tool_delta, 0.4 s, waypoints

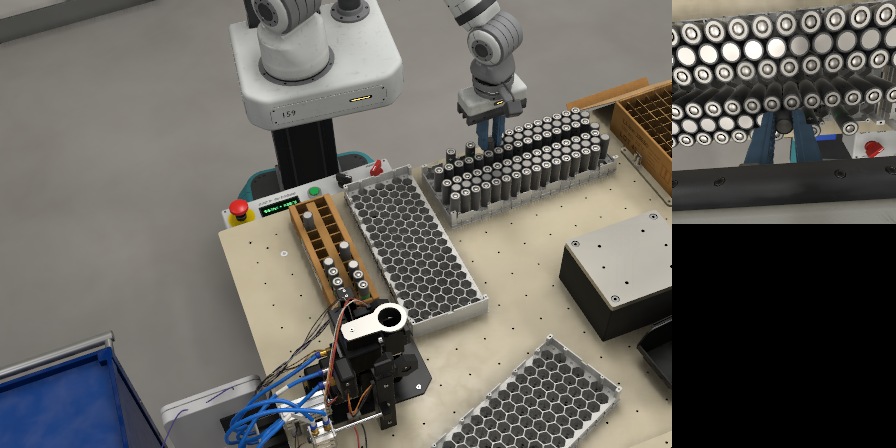R 181 1058 1086, 1 100 -2, -94 0 -34, 17. Camera 1144, -7 76 65, 100 9 0

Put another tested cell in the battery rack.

R500500504499501500490
